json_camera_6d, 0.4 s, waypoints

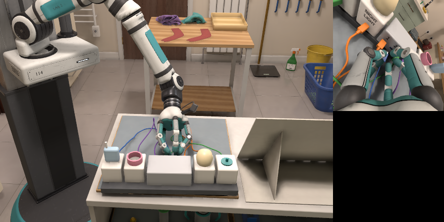R 23 127 1016, 2 88 -48, -99 9 14, 25, tips 0 -20 147, 19 -7 147, 12 16 147, -12 17 147, -20 -6 147. Base. Camera 1560, 0 -85 -53
{"arm": {"position": [0.023, 0.127, 1.016], "rotation": [-0.164, -0.467, -0.869, -0.986, 0.095, 0.136], "gripper": 0.025, "thumb": [0.000, -0.020, 0.147], "index": [0.019, -0.007, 0.147], "middle": [0.012, 0.016, 0.147], "ring": [-0.012, 0.017, 0.147], "little": [-0.020, -0.006, 0.147]}, "base": [0.000, 0.000, 0.000]}

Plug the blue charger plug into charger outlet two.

{"arm": {"position": [0.025, 0.132, 1.018], "rotation": [-0.016, -0.413, -0.911, -1.000, 0.001, 0.017], "gripper": 0.026, "thumb": [0.000, -0.020, 0.147], "index": [0.019, -0.006, 0.147], "middle": [0.013, 0.017, 0.147], "ring": [-0.012, 0.017, 0.147], "little": [-0.020, -0.006, 0.147]}, "base": [0.000, 0.000, -0.001]}
